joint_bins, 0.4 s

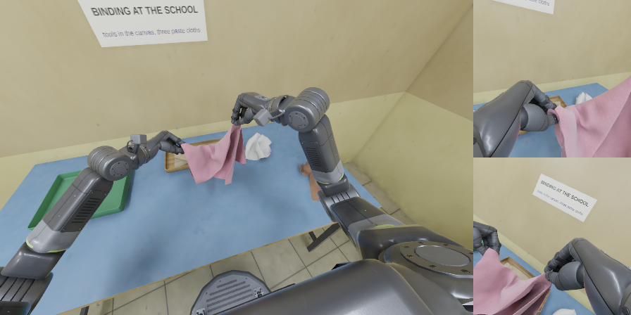R joints 39 28 -12 128 41 -83 26, 483 -139 376, 40 35 -85, 83 24 49, 0, tips 15 43 124, 21 51 126, 3 52 126, -13 47 121, -27 49 110. L joints 41 34 -40 108 53 -48 53, 519 36 271, 7 -74 -66, -97 10 -22, 0, tips 14 -40 126, 21 -52 126, 3 -51 126, -12 -47 121, -28 -49 109. Torso joints 371. Base. Camera 71 -22 664, 66 -19 -73, -27 -96 0

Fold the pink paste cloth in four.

110 121 127 120 129 139 133 0 128 128 128 128 128 128 128 128 128 128 128 128 128 128 128 167 141 129 157 117 77 132 1 128 128 128 128 128 128 128 128 128 128 128 128 128 128 128 128 128 128 128
